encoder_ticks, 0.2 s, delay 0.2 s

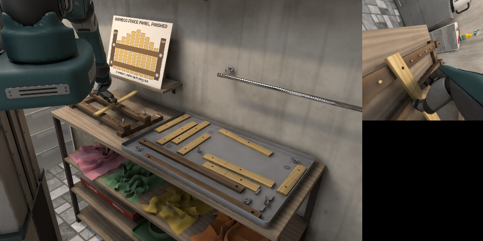R joints -81 90 54 -1 -56, 181 678 80, 52 12 -85, -54 81 -22, 18, tips 14 25 124, 15 70 125, 6 45 63. Torso joints 912. Base. Camera 202 -667 650, 21 86 -46, 97 -23 0
1121,3077,2664,2038,1416,18,14,25,124,15,70,125,6,45,63,912,0,0,2048

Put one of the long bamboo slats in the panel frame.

1123,3097,2641,2040,1414,3,15,42,120,17,52,120,6,45,63,912,0,0,2048
